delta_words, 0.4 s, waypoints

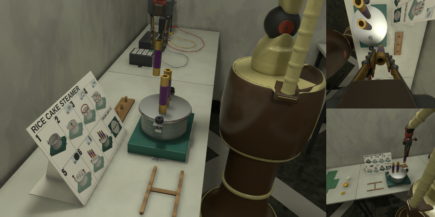R 5 395 1155, -1 100 1, -98 -1 18, 28. Base. Camera 760, 3 51 86, 100 -6 0

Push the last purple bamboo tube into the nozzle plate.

R right 42 down 12 near 47 tipnear 1 close 28 B500500500
